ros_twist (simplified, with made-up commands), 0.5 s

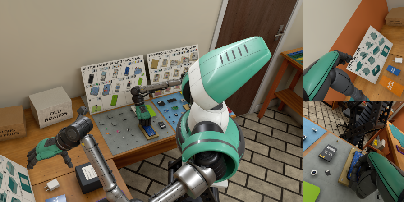R 243 -413 840, -12 -4 -99, -51 86 2, 0, tips 18 40 106, 20 51 107, 6 43 73, -10 41 65, -21 39 59. L 530 277 1293, 0 0 -100, -100 0 0, 96, tips 15 12 123, 21 -106 124, 4 -106 125, -13 -107 122, -28 -104 102. Base. Camera 237 854 2098, 0 -76 -64, -99 -8 11

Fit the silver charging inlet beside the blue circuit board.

right_twist: {linear: {x: 0.002, y: 0.000, z: 0.028}, angular: {x: 0.00, y: 0.00, z: 0.00}}
right_gripper: {position: 0.000}
right_thumb: {thumb_x: 0.003, thumb_y: 0.011, thumb_z: -0.007}
right_index: {index_x: 0.002, index_y: -0.008, index_z: -0.008}
right_middle: {middle_x: 0.000, middle_y: 0.000, middle_z: -0.006}
right_ring: {ring_x: 0.000, ring_y: 0.000, ring_z: -0.005}
right_little: {little_x: 0.001, little_y: 0.000, little_z: -0.005}
left_twist: {linear: {x: 0.000, y: 0.000, z: 0.000}, angular: {x: 0.00, y: 0.00, z: 0.00}}
left_gripper: {position: 0.096}
left_thumb: {thumb_x: 0.000, thumb_y: 0.000, thumb_z: 0.000}
left_index: {index_x: 0.000, index_y: 0.000, index_z: 0.000}
left_middle: {middle_x: 0.000, middle_y: 0.000, middle_z: 0.000}
left_ring: {ring_x: 0.000, ring_y: 0.000, ring_z: 0.000}
left_little: {little_x: 0.000, little_y: 0.000, little_z: 0.000}
cmd_vel: {linear: {x: 0.000, y: 0.000}, angular: {z: 0.000}}
